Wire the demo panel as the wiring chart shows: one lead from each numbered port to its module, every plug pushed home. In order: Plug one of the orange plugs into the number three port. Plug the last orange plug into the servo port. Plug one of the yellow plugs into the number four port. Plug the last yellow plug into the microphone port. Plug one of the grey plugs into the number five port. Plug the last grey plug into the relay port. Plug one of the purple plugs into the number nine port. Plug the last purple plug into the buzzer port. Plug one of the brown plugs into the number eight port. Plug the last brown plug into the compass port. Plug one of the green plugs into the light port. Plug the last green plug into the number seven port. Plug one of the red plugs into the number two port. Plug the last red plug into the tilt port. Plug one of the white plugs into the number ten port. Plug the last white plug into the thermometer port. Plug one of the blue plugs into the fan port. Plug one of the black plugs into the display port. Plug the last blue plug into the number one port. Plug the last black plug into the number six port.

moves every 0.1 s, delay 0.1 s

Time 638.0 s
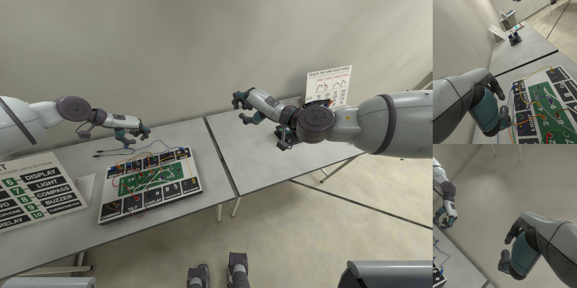C551 R517587360450571550450430550006t524539633i526577635m509554593e660530277 L409628360500600500418500443006t524461633i526423635m509446593e331543255 E500551

B490530501
B492526500
B493523500
B494519500
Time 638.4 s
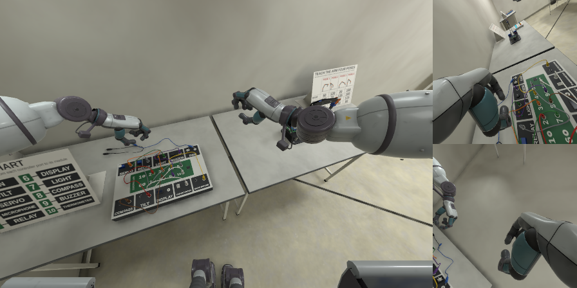C551 R517586361450571550450429550006t524539633i526577635m509554593e659530277 L409628360500600500418500443006t524461633i526423635m509446593e330543255 E500551

B495514500
B497510500
hold
hold
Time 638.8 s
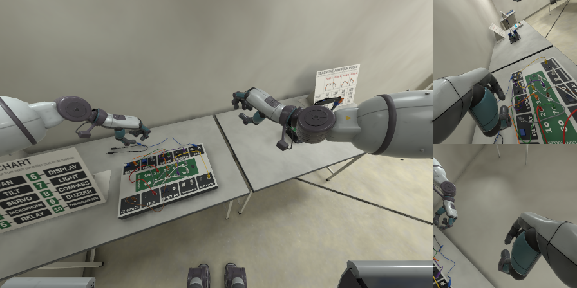C551 R517586361450571550450429550006t524539633i526577635m509554593e658530277 L409628360500600500418500443006t524461633i526423635m509446593e330543255 E500551

hold
hold
hold
hold
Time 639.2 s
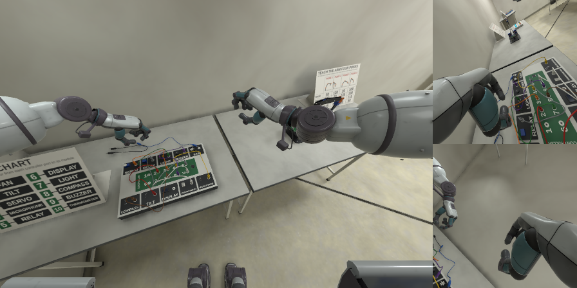C551 R517587360450571550450429550006t524539633i526577635m509554593e657530276 L408628360500600500418500443006t524461633i526423635m509446593e328543255 E500551

hold
hold
hold
hold
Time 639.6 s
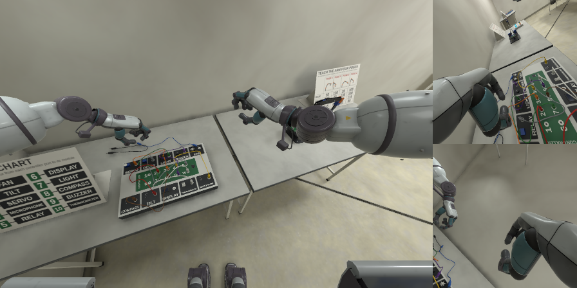C551 R517587360450571550450429550006t524539633i526577635m509554593e658530277 L409628360500600500418500443006t524461633i526423635m509446593e329543255 E500551

L517504513497500498500t501502500i500497500
L533509526494500496500
L544512535491501494500t500502500i500498500
L545513537489500492500e526508560
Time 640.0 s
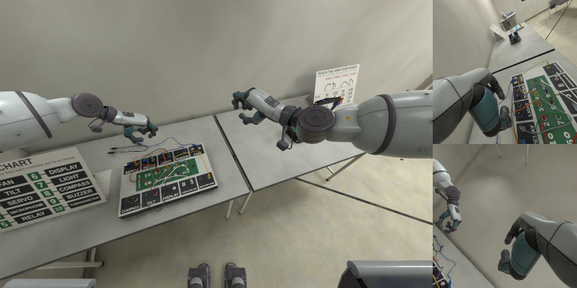C551 R517586361450571550450429550006t524539633i526577635m509554593e658530277 L417630367503600495418500443009t525462633i526420635m509446593e332544264 E500551

L545513537487500491500i500501500e530510560
L544512536487500491500e534514558
L544514534487500490500e537520554
L544514534487500490500e540523551
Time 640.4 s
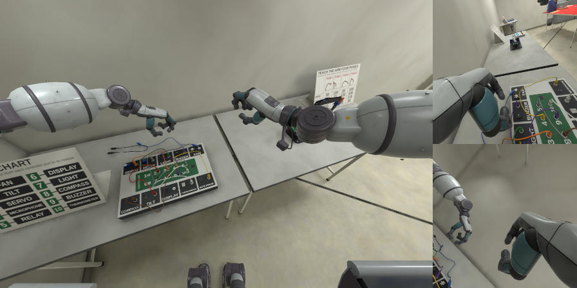C551 R517587360450571550450430550006t524539633i526577635m509554593e657530276 L436635380516596476417499444009t524463633i526421635m509446593e344548288 E500551

L543519534487500490500e544527548
L542523533488500491500e546531544
L535532528489500492500e546534537
L527541520491500493500e543537529
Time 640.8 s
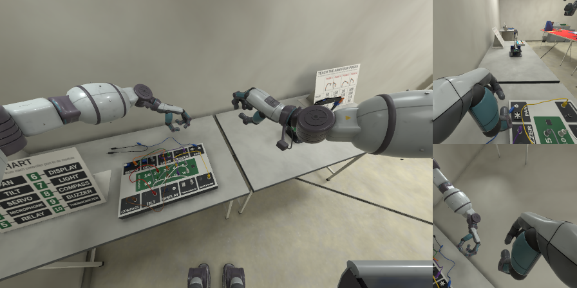C551 R517587361450571550450430550006t524539633i526577635m509554593e657530276 L454642393528586458417500444009t524463633i526421635m509446593e362559308 E500551

L514543511494500496500
L504537504497499498500
L499525500
L499512499
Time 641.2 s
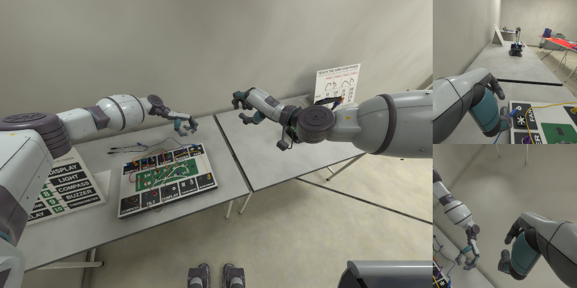C551 R517587360450571550450429550006t524539633i526577635m509554593e657530276 L460658397533580451417500444009t524463633i526421635m509446593e376573317 E500551

hold
hold
hold
L500501500
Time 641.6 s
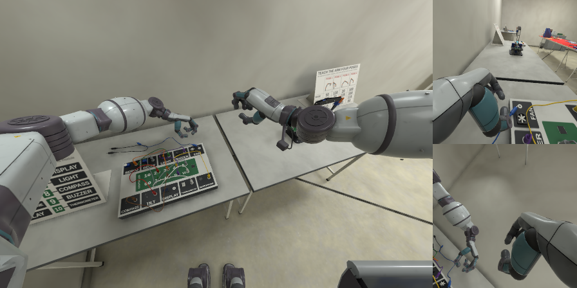C551 R517587361450571550450429550006t524539633i526577635m509554593e657530277 L460660397533581451417500444009t524463633i526421635m509446593e377575317 E500551

hold
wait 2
L507515495t500502500i499498500
L514529489t500503500i499496500e507514500
L516535486500501499500e508517499
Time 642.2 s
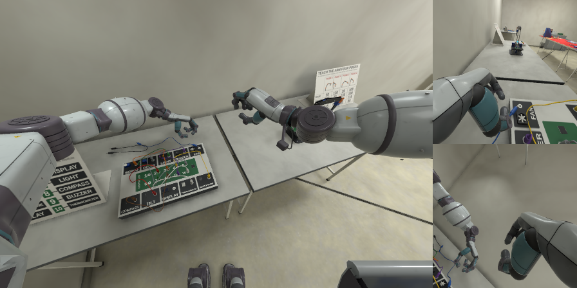C551 R517586361450571550450429550006t524539633i526577635m509554593e658530277 L461661397533581452417500444010t524464633i526421635m509446593e377576317 E500551

L512526489e505513498
L508519490
L505514491
L503507495
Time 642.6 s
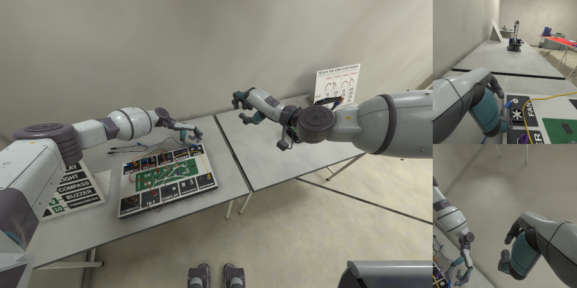C551 R517587360450571550450429550006t524539633i526577635m509554593e657530276 L466673391533581451417500445014t524466633i526417635m509446593e380582316 E500551

Lt500501501
L502504498
hold
hold
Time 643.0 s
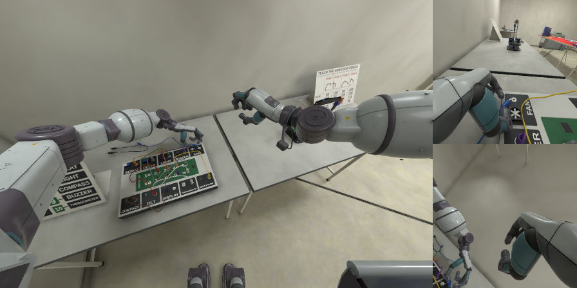C551 R517587361450571550450429550006t524539633i526577635m509554593e658531277 L467674391533581451417501444014t524466632i526417635m509446593e380582316 E500551

Lt500502502
L502503498
hold
Lt501502503
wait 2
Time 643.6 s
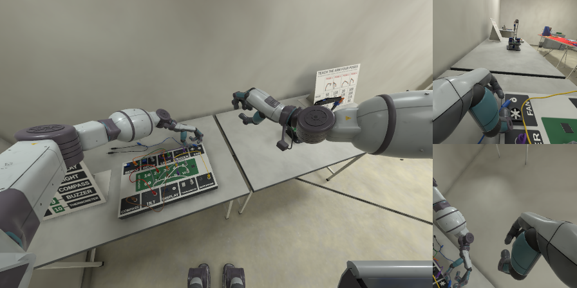C551 R517587360450571550450430550006t524539633i526577635m509554593e658531277 L467674391533581451417500445014t524466633i526417635m509446593e380582316 E500551

Lt500501502i500501500
Lt500496500i500504500
Li501505500
Lt500496500i500505500
Li500505500
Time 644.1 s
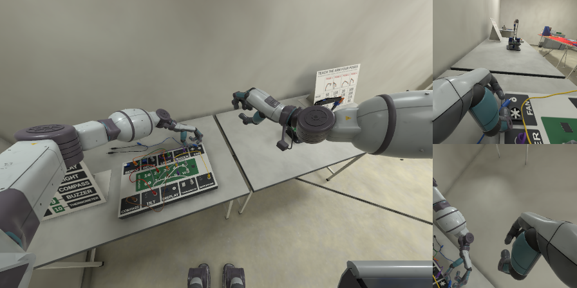C551 R517587360450571550450429550006t524539633i526577635m509554593e658531277 L466674391533581451417500445010t524465633i526421635m509446593e380582316 E500551

Li500505500
Lt500497501i500505500
L502503498t500497501i501505500
Lt500497501i501505500
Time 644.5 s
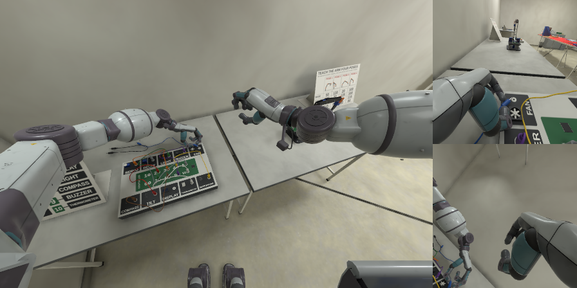C551 R517587360450571550450429550006t524539633i526577635m509554593e658530277 L466674391533581451417500445006t524463633i527427635m509446593e380582316 E500551

Lt500496500i501505500
Lt500495500i500505500
Lt500499500i500501499
Lt501496499i501504497m500500498
